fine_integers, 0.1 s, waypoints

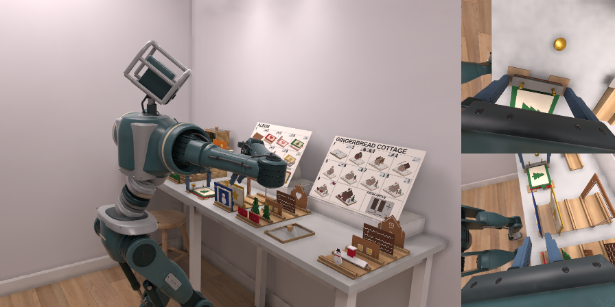R 339 -134 152, 7 60 -80, 100 -4 6, 28. L 405 248 23, 0 0 -100, 100 -5 0, 110. Base. Camera -619 -1310 574, 61 77 -20, 79 -61 3
33916,-13406,15174,-18961,-18482,-6941,2789,40495,24839,2334,22796,21614,-3,11000,0,0,0

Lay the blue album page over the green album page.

34039,-13248,14974,-18958,-18403,-6872,2789,40496,24838,2935,22817,21604,-86,11000,4,-43,-7
